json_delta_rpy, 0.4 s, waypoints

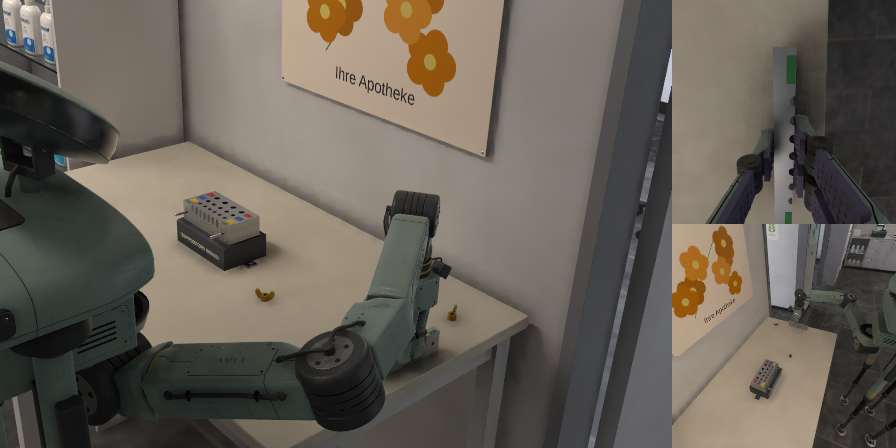R 689 -143 33, 0 0 -100, -6 -100 0, 15. Base. Camera -220 -927 837, 62 65 -44, 74 -67 4

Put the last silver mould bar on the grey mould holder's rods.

{"arm": {"position": {"x": -0.1, "y": -0.2, "z": 61.9}, "rotation": {"roll": 0.1, "pitch": 0.0, "yaw": 0.1}, "grip": 0.00}, "base": {"forward": 0.0, "left": 0.1, "turn_left": 0.0}}
